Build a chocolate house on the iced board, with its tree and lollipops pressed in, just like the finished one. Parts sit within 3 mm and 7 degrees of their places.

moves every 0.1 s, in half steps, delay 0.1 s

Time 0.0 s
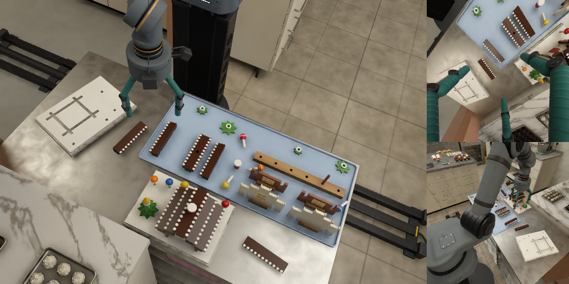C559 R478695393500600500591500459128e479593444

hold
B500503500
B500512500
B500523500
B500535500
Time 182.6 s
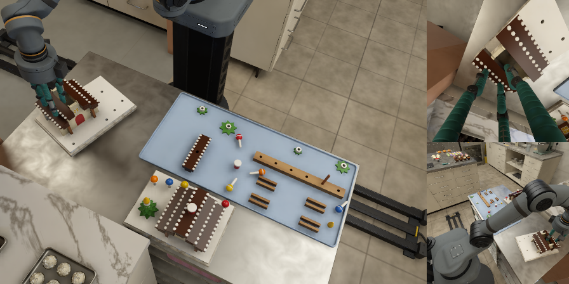C559 R400724409496600495566507575044e442627451

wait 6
R500500500500500500515
R500498498500500500512
hold
hold
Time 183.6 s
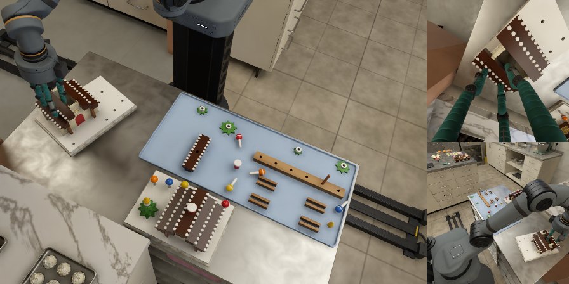C559 R400724409496600495566507575056e442627451

hold
hold
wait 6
R500490500
R502476500
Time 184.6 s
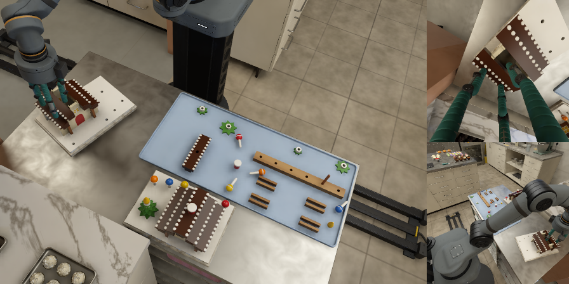C559 R401723409496600495566507575056e443627451

R506456499500502500500
R515446497500506500500
R544458492500514500500
R572478485500524498500
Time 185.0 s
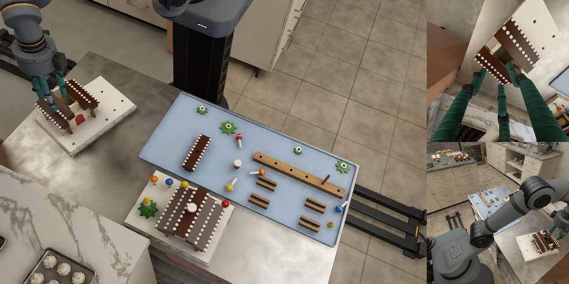C559 R405713408495600495570507571056e447622453

R591492480502530498500
R597498479502532498500
R599504479500534498500
R599506479500534498500
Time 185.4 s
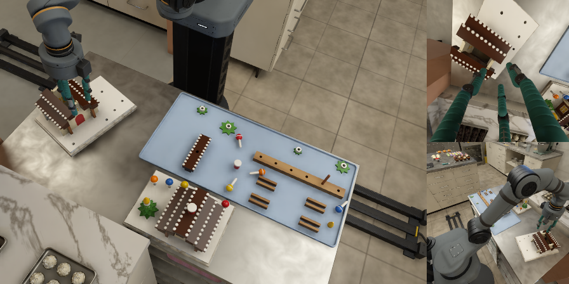C559 R422712404495600496583506556056e458619451

R599502479503534496500
R599500481503534496500e567496488
R597502483500534498500
R597506483500534498500
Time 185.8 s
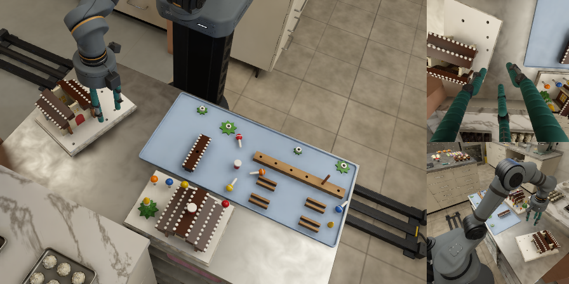C559 R444713400496600498595504532056e472617449

R595512481500534498500
R593520480500532498500
R597524481500532498500
R599526481501534496500
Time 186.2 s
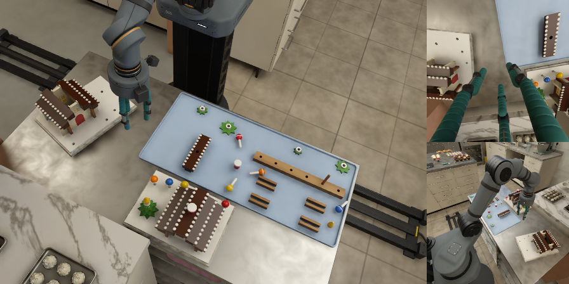C559 R467717395497600499600503505056e488617446

R597526481500534498500
R595526479500532498500
R595524479500532498500
R593524480500532498500
